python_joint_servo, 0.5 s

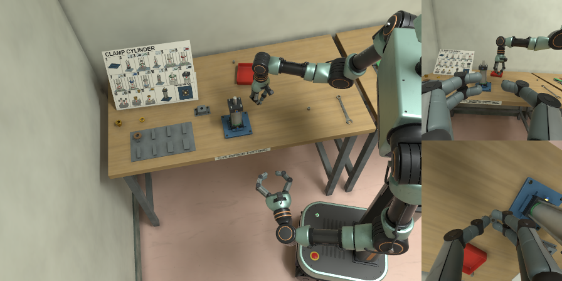R joints 19 13 74 12 -93 -52, 519 -338 960, 0 0 -100, 67 74 0, 2, tips 0 -11 145, 12 8 147, -12 8 146. L joints -11 11 83 114 -73 -20, 422 94 1081, 37 -92 11, -93 -37 0, 29, tips 0 24 129, 12 -23 131, -12 -23 131. Torso joints 943. Base. Camera 395 754 2317, 19 -52 -84, -97 -21 -9
right.servo_j([0.335, 0.230, 1.284, 0.218, -1.621, -0.900])
right.gripper.move(0.002)
right.move_thumb(0.000, -0.011, 0.145)
right.move_index(0.012, 0.008, 0.147)
right.move_middle(-0.012, 0.008, 0.146)
left.servo_j([-0.187, 0.190, 1.457, 1.982, -1.266, -0.351])
left.gripper.move(0.029)
left.move_thumb(0.000, 0.024, 0.129)
left.move_index(0.012, -0.023, 0.131)
left.move_middle(-0.012, -0.023, 0.131)
torso.move(0.943)
base.move(0.000, 0.000, 0.000)

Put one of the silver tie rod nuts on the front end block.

right.servo_j([0.327, 0.151, 1.493, 0.146, -1.814, -0.709])
right.gripper.move(0.000)
right.move_thumb(0.000, -0.005, 0.142)
right.move_index(0.012, 0.003, 0.145)
right.move_middle(-0.012, 0.003, 0.144)
left.move_index(0.012, -0.022, 0.131)
left.move_middle(-0.012, -0.023, 0.130)
